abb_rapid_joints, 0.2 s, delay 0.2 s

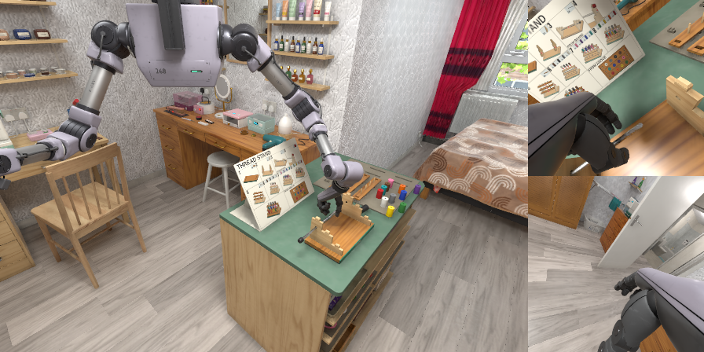R joints 21 22 82 23 -67 -3, 592 -425 1009, 0 0 -100, 100 0 0, 96, tips 15 -12 123, 26 105 124, 5 106 125, -16 106 122, -40 102 103. L joints -15 45 77 60 -85 -149, 212 573 834, 18 19 -97, 70 67 26, 31, tips 15 -24 124, 23 -70 125, 5 -70 125, -11 -40 66, -27 -38 59. Torso joints 783. Base. Camera 1092 244 1510, -87 5 -49, 4 100 2
T_ROB_R: MoveAbsJ [21.4,21.7,81.9,22.7,-67.0,-3.2], vmax, fine, tool0;
T_ROB_R: g_MoveTo 96.0;
T_ROB_R: Set_thumb [15.0,-12.0,123.1];
T_ROB_R: Set_index [25.9,105.4,124.4];
T_ROB_R: Set_middle [5.0,106.2,125.3];
T_ROB_R: Set_ring [-16.1,106.2,121.7];
T_ROB_R: Set_little [-39.7,102.0,103.2];
T_ROB_L: MoveAbsJ [-14.6,45.1,77.2,60.1,-85.3,-148.8], vmax, fine, tool0;
T_ROB_L: g_MoveTo 31.1;
T_ROB_L: Set_thumb [15.2,-23.9,124.2];
T_ROB_L: Set_index [22.5,-70.0,125.1];
T_ROB_L: Set_middle [5.0,-69.9,125.1];
T_ROB_L: Set_ring [-11.3,-40.1,65.8];
T_ROB_L: Set_little [-27.0,-37.5,59.2];
Set_torso [783.4];
Set_base [0.0,0.0,0.0];

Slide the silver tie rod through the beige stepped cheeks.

T_ROB_R: Set_thumb [15.0,-11.9,123.1];
T_ROB_L: MoveAbsJ [-14.6,45.0,77.2,59.9,-85.3,-148.8], vmax, fine, tool0;
T_ROB_L: g_MoveTo 21.7;
T_ROB_L: Set_thumb [15.2,-28.9,124.2];
T_ROB_L: Set_index [22.5,-66.0,125.0];
T_ROB_L: Set_middle [5.0,-64.9,125.1];
T_ROB_L: Set_ring [-11.4,-40.1,65.9];
T_ROB_L: Set_little [-27.1,-37.8,59.1];
Set_base [-0.2,0.2,0.0];
